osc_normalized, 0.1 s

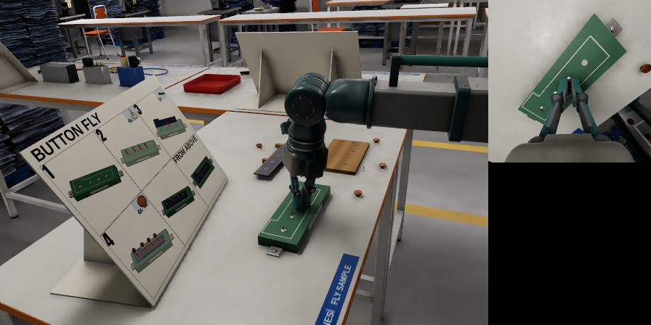R 685 229 37, 16 -8 -98, -48 -88 0, 7. Base. Camera 262 778 468, 65 -62 -44, -71 -70 -8

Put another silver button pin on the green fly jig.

[0.000, 0.000, 0.000, 0.000, 0.000, 0.000, 0.75, 0.000, 0.000, 0.000]
